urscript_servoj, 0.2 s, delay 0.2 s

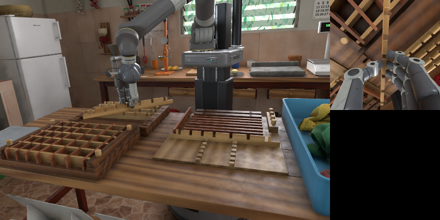R joints -34 56 -55 98 27 65 67, 613 -84 144, -7 -14 -99, -50 -85 15, 4, tips 0 -17 176, 30 10 178, 0 10 178, -30 10 178. Torso joints 830. Base. Camera 1355 626 418, -78 -55 -30, -56 82 -6
servoj([-0.5930, 0.9826, -0.9646, 1.7031, 0.4640, 1.1260, 1.1640])
rq_move(248)
set_thumb([0.000, -0.017, 0.176])
set_index([0.030, 0.010, 0.178])
set_middle([0.000, 0.010, 0.178])
set_ring([-0.030, 0.010, 0.178])
set_torso([0.830])
set_base([0.000, 0.000, 0.0000])

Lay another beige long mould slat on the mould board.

servoj([-0.3889, 1.1458, -1.0506, 1.5044, 0.4632, 1.3740, 1.4922])
rq_move(255)
set_thumb([0.000, 0.006, 0.165])
set_index([0.030, -0.001, 0.173])
set_middle([0.000, -0.001, 0.173])
set_ring([-0.030, -0.001, 0.173])
set_base([0.000, 0.000, 0.0002])
